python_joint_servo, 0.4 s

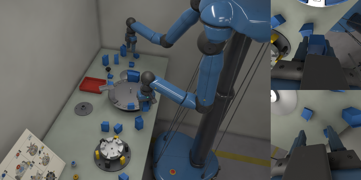R joints 32 23 79 0 -102 -73, 499 -481 146, 0 0 -100, 66 -75 0, 56. L joints -12 -13 126 0 -112 -57, 340 159 163, 2 0 -100, -93 -36 -2, 39. Torso joints 842. Base. Camera 311 1092 1159, 7 -73 -68, -99 -11 2
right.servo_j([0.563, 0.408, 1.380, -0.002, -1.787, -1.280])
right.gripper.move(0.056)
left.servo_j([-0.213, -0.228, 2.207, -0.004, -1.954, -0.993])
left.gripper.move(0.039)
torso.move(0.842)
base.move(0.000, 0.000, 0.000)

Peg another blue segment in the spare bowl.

right.servo_j([0.561, 0.409, 1.377, -0.002, -1.786, -1.278])
left.servo_j([-0.211, -0.226, 2.204, -0.004, -1.955, -0.995])
left.gripper.move(0.029)
base.move(0.009, -0.080, 0.221)
